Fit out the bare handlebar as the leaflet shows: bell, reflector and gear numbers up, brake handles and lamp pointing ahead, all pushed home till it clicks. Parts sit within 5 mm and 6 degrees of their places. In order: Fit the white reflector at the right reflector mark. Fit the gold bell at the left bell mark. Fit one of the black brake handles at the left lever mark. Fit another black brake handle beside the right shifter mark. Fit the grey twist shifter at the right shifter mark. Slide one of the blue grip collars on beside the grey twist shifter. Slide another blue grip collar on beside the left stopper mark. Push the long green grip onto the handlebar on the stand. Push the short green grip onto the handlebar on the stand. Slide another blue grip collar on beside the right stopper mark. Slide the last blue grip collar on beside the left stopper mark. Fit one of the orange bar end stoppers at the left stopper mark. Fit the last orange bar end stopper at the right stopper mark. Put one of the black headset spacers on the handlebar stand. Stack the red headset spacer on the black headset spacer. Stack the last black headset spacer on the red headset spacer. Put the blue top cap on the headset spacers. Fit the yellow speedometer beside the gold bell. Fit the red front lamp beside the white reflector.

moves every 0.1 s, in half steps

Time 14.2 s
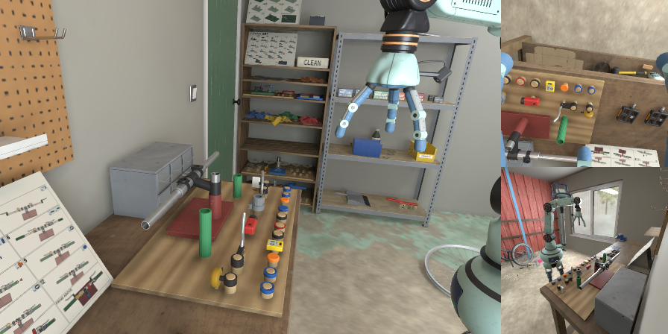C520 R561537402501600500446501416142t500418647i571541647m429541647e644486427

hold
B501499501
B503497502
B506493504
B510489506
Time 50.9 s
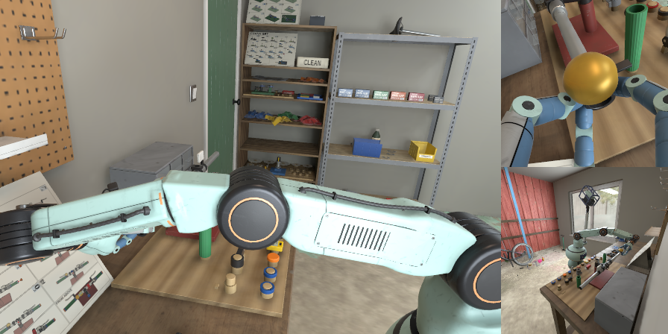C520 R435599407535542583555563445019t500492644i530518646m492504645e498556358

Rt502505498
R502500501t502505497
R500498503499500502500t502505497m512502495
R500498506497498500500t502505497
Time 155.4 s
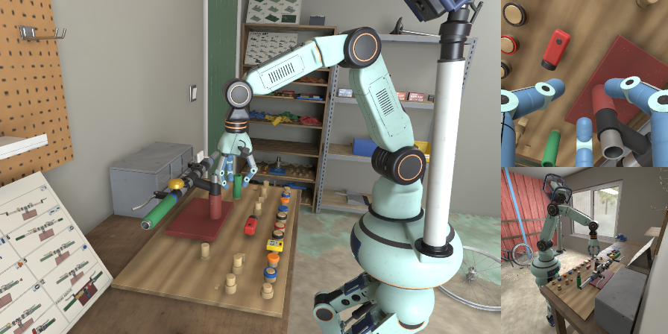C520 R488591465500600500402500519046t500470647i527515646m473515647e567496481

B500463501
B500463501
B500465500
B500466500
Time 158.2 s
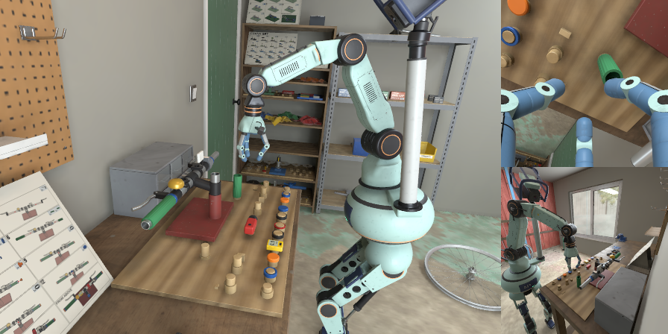C520 R500591525500600500402500519046t500470647i527515646m473515647e579496544

R490508497
R480518496
R464532493
R455540491
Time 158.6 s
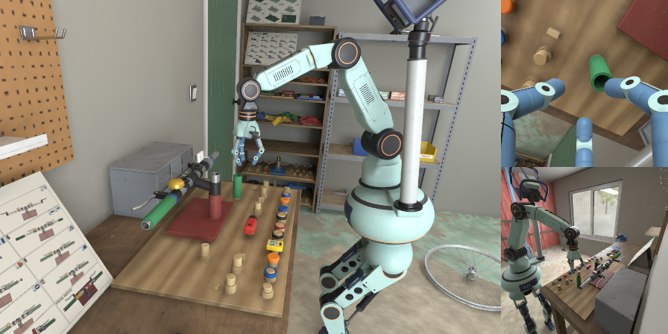C520 R494596524501600500402501519046t500470647i527515646m473515647e574499543

R462536492502498501500
R475526495500498503500
R488512498
hold
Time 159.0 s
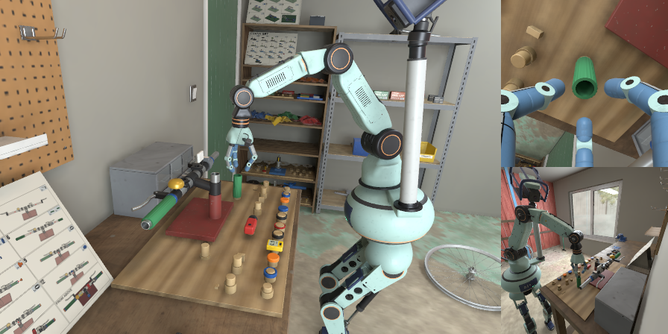C520 R489601523500600500402500518046t500470647i527515646m473515647e568504541

hold
hold
R500514500
R500532500
R500552500500500497500
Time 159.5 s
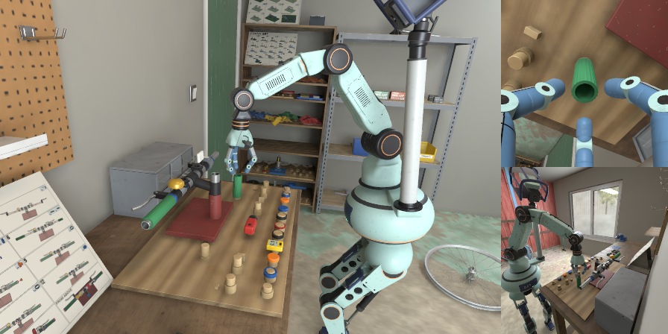C520 R489604523500600500402500518046t500470647i527515646m473515647e567504541

R500566500
R499562502
R499546502t500505500i496498500m504498500
R502528501
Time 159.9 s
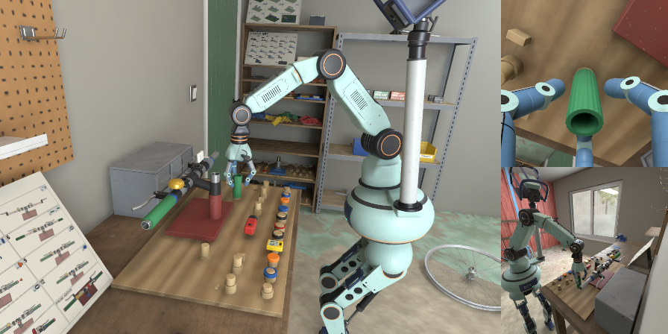C520 R489616523501600500402501518044t500470647i526515646m474515647e562509540

R502516501t500505500i496498500m504498500
Rt500505500i496498500m504498500
Rt500505500i496498500m504498500
Rt500505500i496498500m504498500
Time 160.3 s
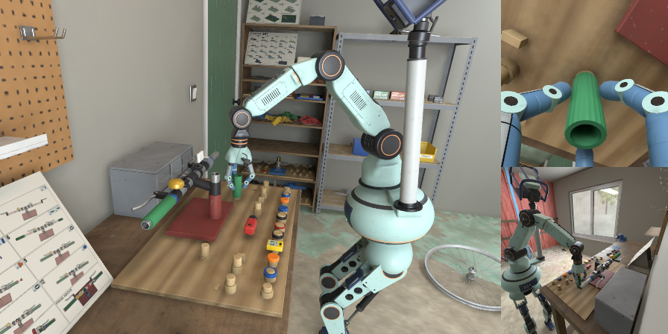C520 R490618524501600500402501518034t500476647i522513646m478513647e561510540

Rt500505500i496498500m504497500
Rt500501500i499499500m501499500
Rt500508496i490494495m510494495
Rt500515492i481489489m520489489
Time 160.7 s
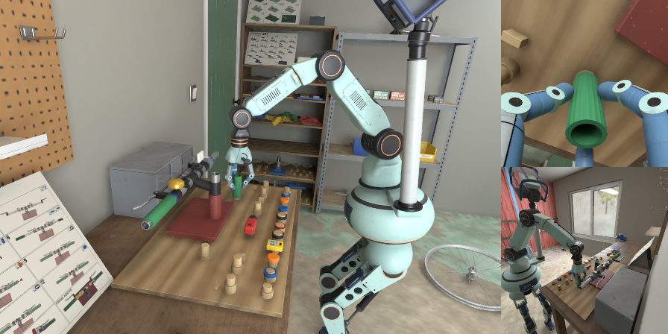C520 R490618524501600500402501518029t500479647i520512647m480512647e561509540

Rt500520489i475485484m526485484
Ri476486485m525486485
Rt500518491
R500494500i476487486
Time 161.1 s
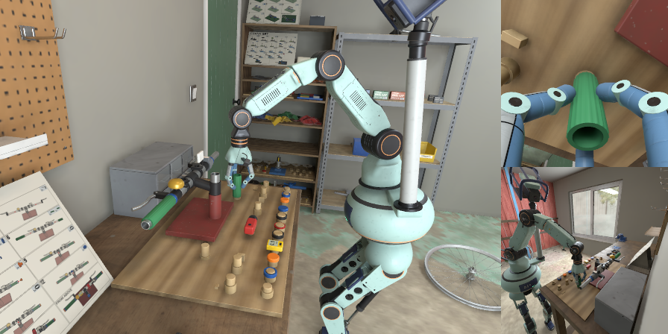C520 R490618524501600500402501518025t500482645i519511646m481511646e561509540

R501484498
R501472498
R499464502498500499500
R495460512494504492500
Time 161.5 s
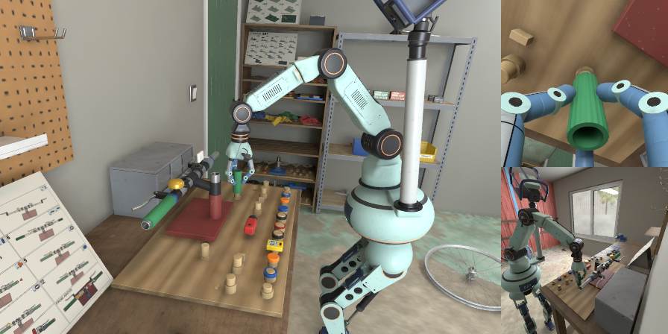C520 R490613524501600500402501518025t500482645i519511646m481511646e563508541

R492462528483508486500
R487466552467512477500
R484470574452514470500
R483474585441514473500
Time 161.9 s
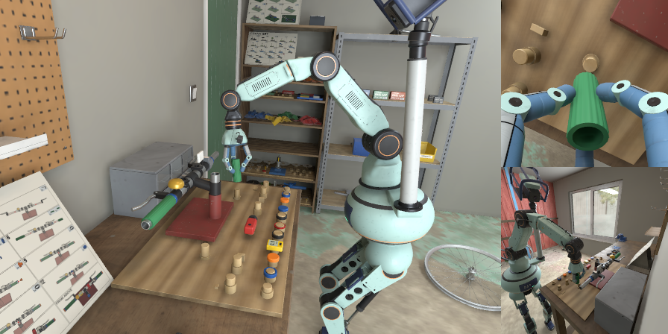C520 R488606531513597482404517523025t500482645i519511646m481511646e558512550

R483478591433514480500
R485480592431514491500
R485484592428512501500
R483486591429512513500
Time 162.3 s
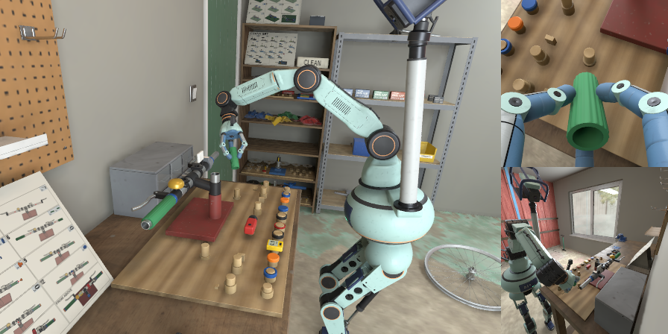C520 R484599551518570431409539517025t500482645i519511646m481511646e551525571

R477490588431514522500
R468496583433514532500i475488486
R459502573439516537500
R446510554445518543500
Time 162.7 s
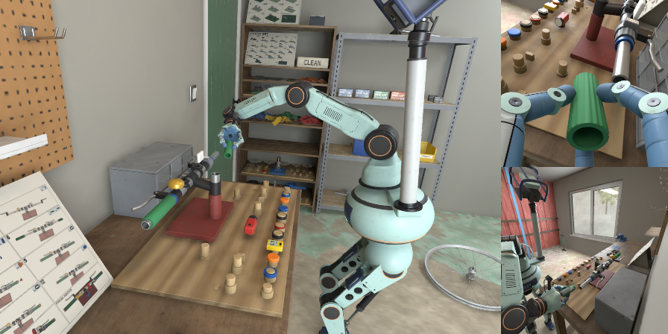C520 R477596568497531405403524510025t500482645i518511646m481511646e548543589

R439518532451518545500
R450520512464514535500i476487486m526487485
R466516503476510525500
R483508499487506512500
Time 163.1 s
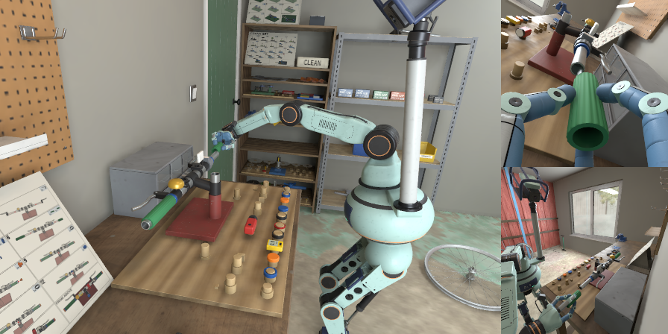C520 R466598573484503401401501517025t500482645i518511646m481511646e545562594

R494504498
hold
hold
R504500495500502500500
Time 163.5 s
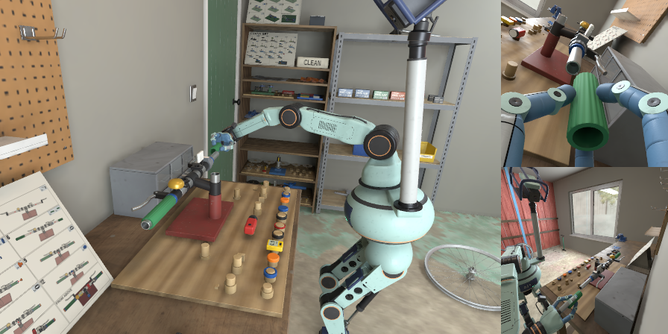C520 R465599573482500402402500518025t500482645i518511646m481511646e545563594

R509500489
R517500480500502500500t500517492m526488485
R521500476500502500500
R518500479500502500500
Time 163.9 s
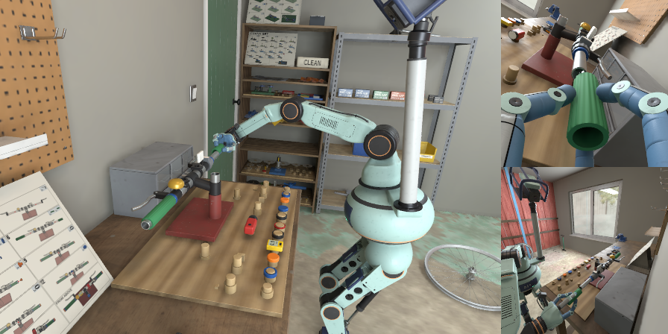C520 R468599569480500402402500520025t500482646i519511646m481511646e546555592

R512500486
R506500492
hold
hold
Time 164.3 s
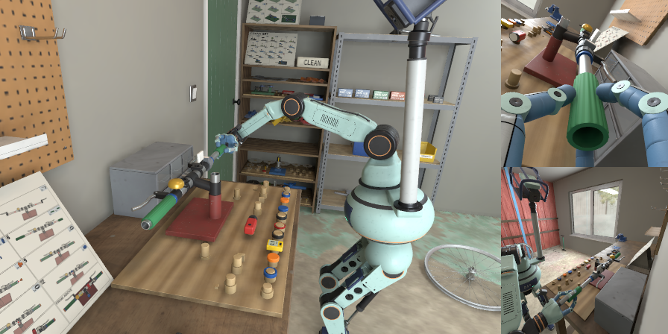C520 R470599567480500402402500520025t500482646i519511646m481511646e546552591

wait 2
R498500499
R498500496
R498498493
R498498493i475489486m526487484
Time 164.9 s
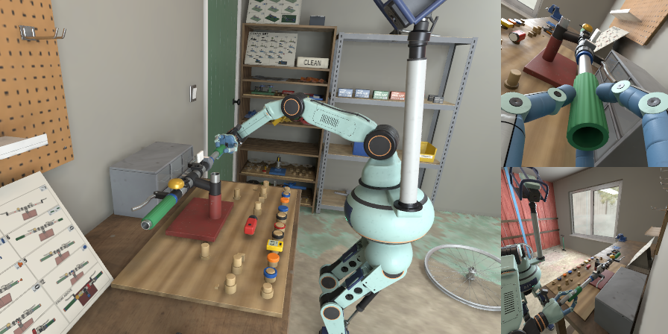C520 R469599566480500402402500520025t500482646i519511646m481511646e546552591

R499500492
R499500492
R499500492
R498500493
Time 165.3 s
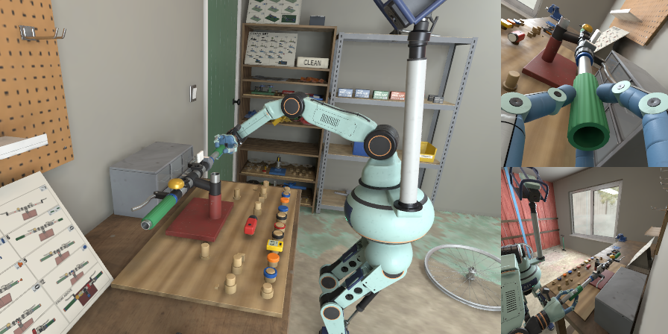C520 R469599564480500402402500520025t500482646i518511646m481511646e546551590

R498500496
R498500496
hold
hold
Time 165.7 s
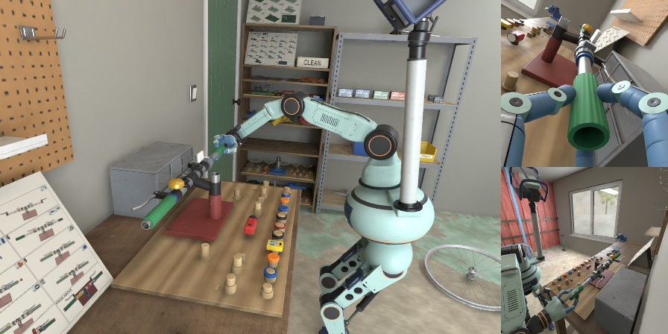C520 R469599563480500402402500520025t500482646i518511646m481511646e545551589

hold
hold
hold
hold
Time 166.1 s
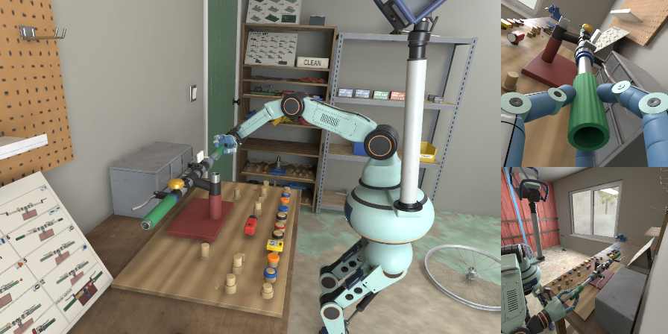C520 R469599563480500402402500520025t500482646i518511646m481511646e545551589

hold
R498500490
R497500476t500516492m527488484
R494498458
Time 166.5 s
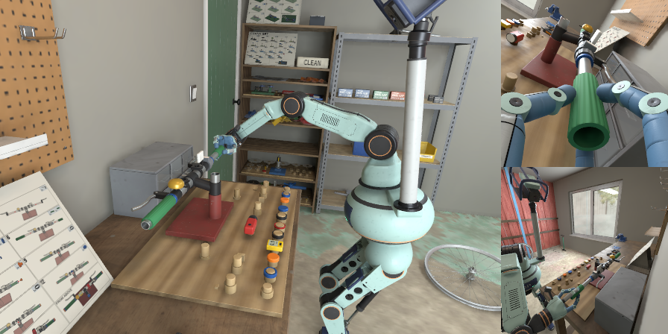C520 R469599561480500402402500520025t500482646i518511646m481511646e545550588

R490498444
R486498436
R486500436t500512494i481491490m521491489
R490500447t500504498i493497497m508497497
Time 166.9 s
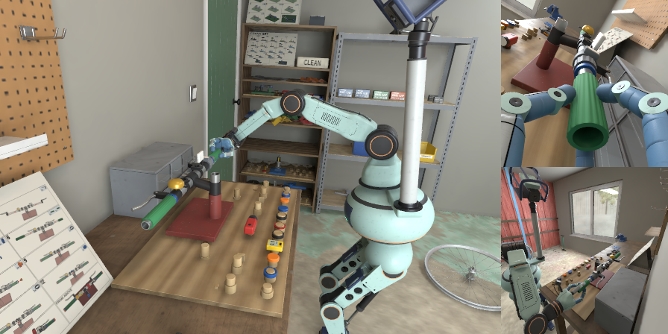C520 R466599548480500402402500520025t500482646i518511646m481511646e543547581

R493498462t500499500i501501500m499500500
R495498478t500497500i502502500m497502500
R498500490t500496500i504503500m496503500
Rt500489500i508504500m493505500
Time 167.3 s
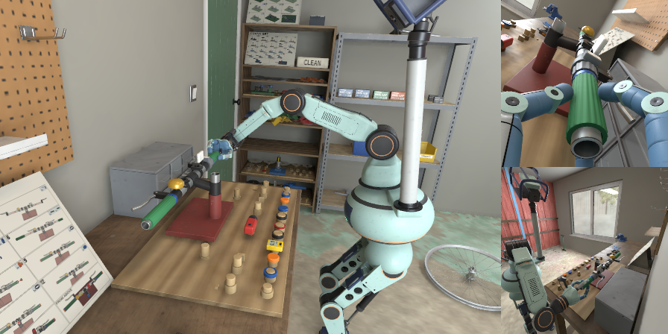C520 R465598542480500402402500520032t500478646i521513646m478513646e542546579

Ri506503501
Rt500494501i504501501m497501500
hold
hold
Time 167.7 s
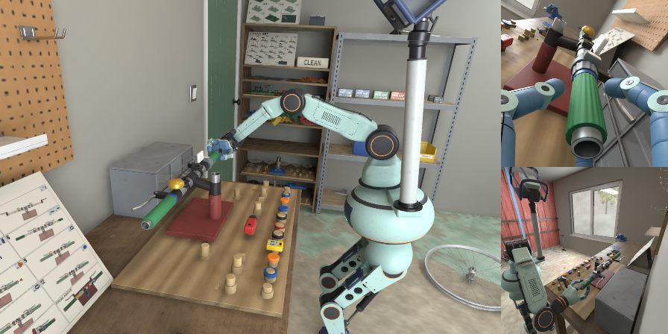C520 R465599542480500402402500520046t500469647i527515647m473516647e542546579

R502500504
R504500514
R507500538
R512500560
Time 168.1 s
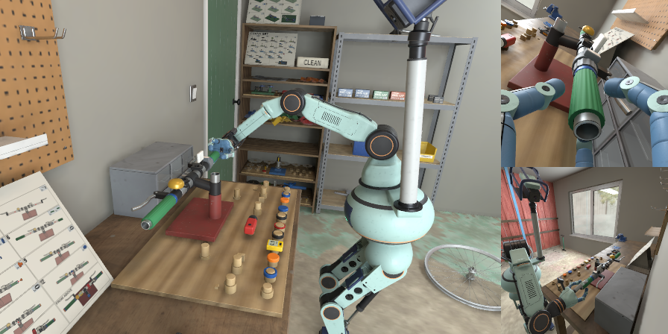C520 R466599548480500402402500520046t500470647i527515647m473516647e543547581

R526502575504496493500
R544504572511492483500
R568508547526488467500
R588510514539484454500
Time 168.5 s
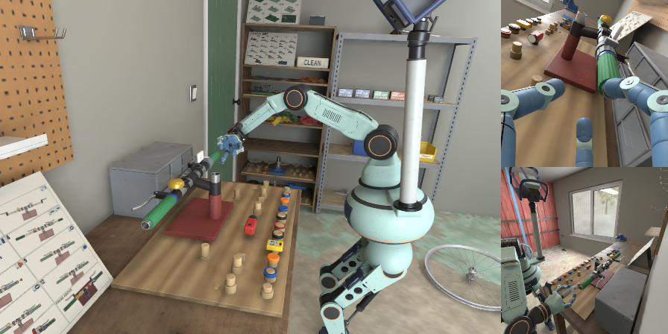C520 R478600560488516402402516515046t500470647i527515647m473516647e547543587

R598508484550480451500
R598510463558480450500
R595510447566480454500
R593508437571482463500
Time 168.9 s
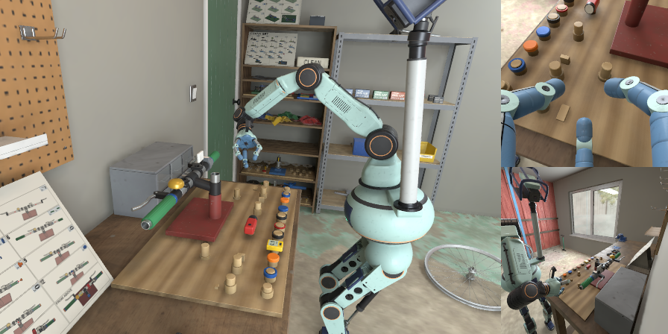C520 R500604552512556418411543515046t500470647i527515647m473515647e556521577

R591510430575482474500
R589514426577482484500
R586518427577482500500
R586524427574480516500
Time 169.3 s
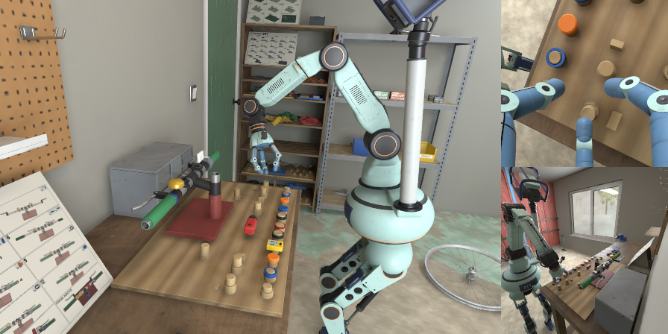C520 R519609538525589462411536528046t500470647i527515647m473515646e570502557

R588530431565478529500
R583534440554476538500t500499500
R562528455537480534500
R539518473520486525500
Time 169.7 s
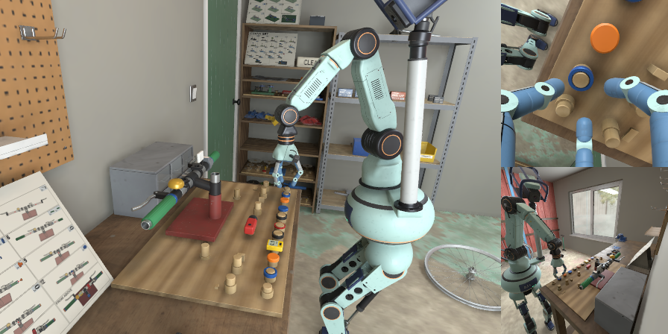C520 R534616527504600498402504521046t500469647i527515647m473515646e589491546

R518510489507492514500
hold
R500500500500500500500
hold
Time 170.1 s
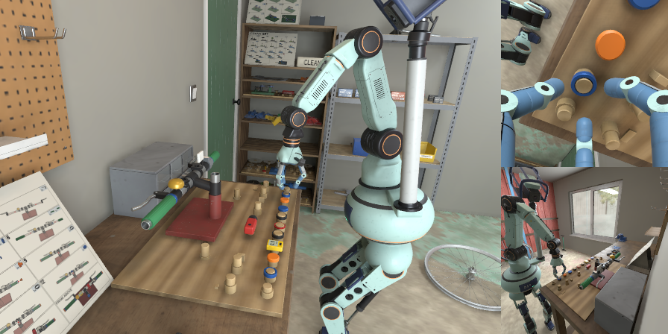C520 R536616526500600500402500518046t500469647i527515647m473515646e592490545

hold
R502516501
R502532501
R500540500
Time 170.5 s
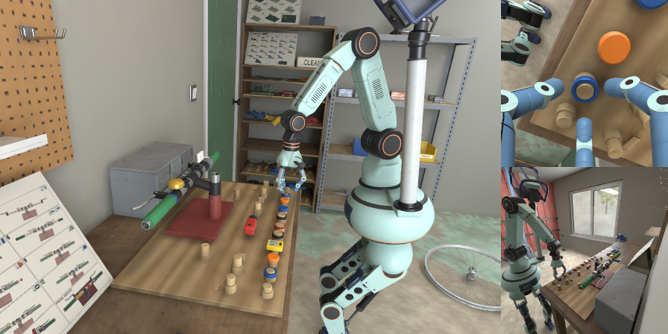C520 R536620526500600500402500518046t500469647i527515647m473515646e589491545

R499540502t500506500i495497500m504498500
R499530502
R500516500t500506500i495497500m504498500
Rt500506500i495497500m504498500
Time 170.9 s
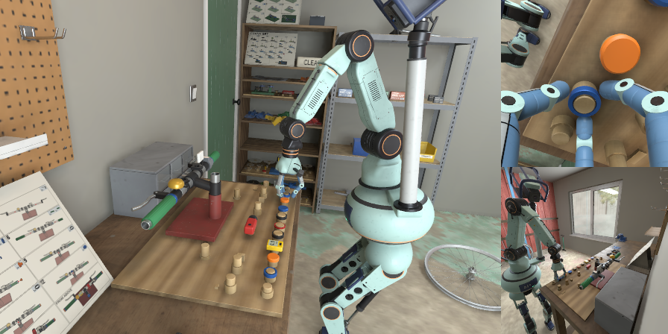C520 R536626526500600500402500518035t500475647i522512647m477513646e584493544

Rt500506500i495497500m504498500
Rt500506500i495497500m504498500
Rt500501499i498499499m501499499
Rt500508496i490494494m510494495
Rt500515492i481489489m519489490
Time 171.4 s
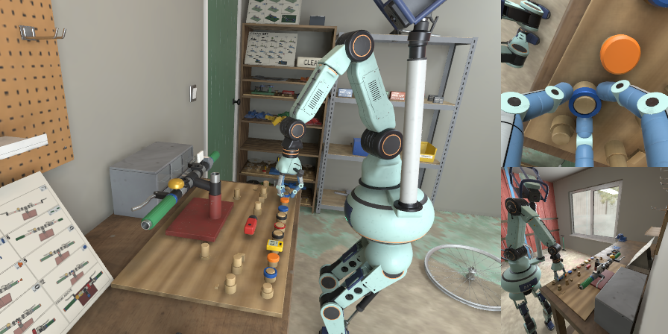C520 R536626526500600500402500518029t500479647i519511647m479512646e584493544

Rt500520490i476486485m524486486
Ri477488487
Rt500518491m523487487
R500494500i476489486
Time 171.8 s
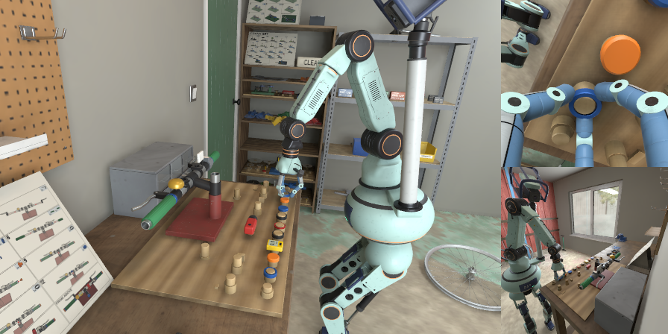C520 R536626526500600500402500518026t500481646i518509646m480512646e584493543

R499484502
R492468506497504495500
R480454514492510485500
R456446530478518473500t500515493i475491487m524488487
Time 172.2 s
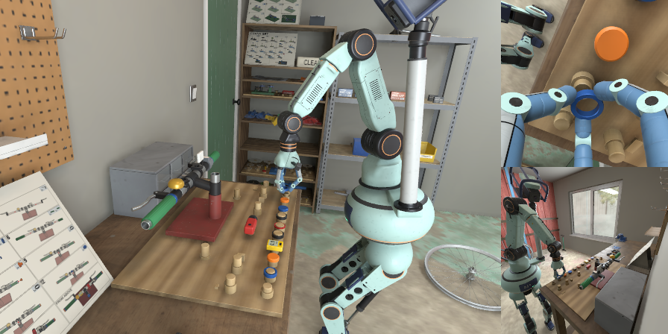C520 R534620528505600497403505522025t500483645i519508646m479510646e587492545

R431442544463526463500
R415444556446526465500
R407452565434524475500i474491486m526489487
R404464573427520490500
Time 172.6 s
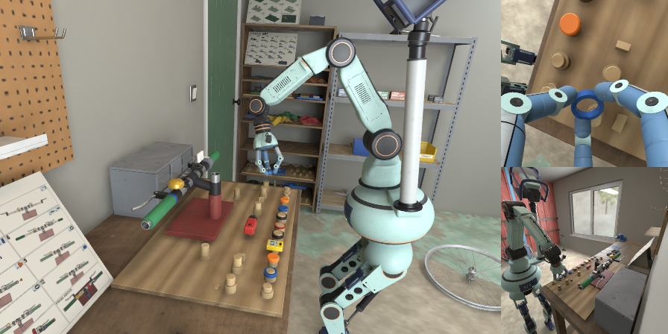C520 R517607538523588458413538531025t500483645i518509646m478510646e572500556

R404476573424516503500
R401486570425516517500m527490485
R399494569427516530500
R399498563432514539500
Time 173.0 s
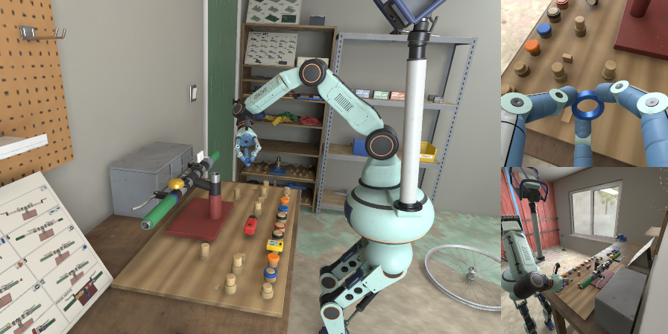C520 R498602550511559420412543519025t500484645i518510646m478511646e556520576

R397500556436514548500t500512494m527491486
R393498548442516553500
R398496536450516555500
R421496522462514544500i474491486m527491486
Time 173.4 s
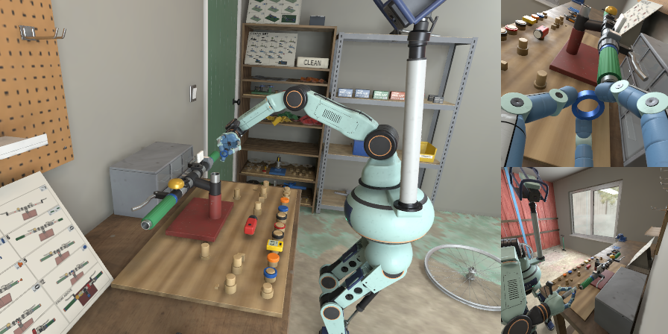C520 R472599562487514402402512515025t500484645i518510646m479511646e546547588

R447496510475510529500
R473498504487506515500
hold
R498502499499502502500
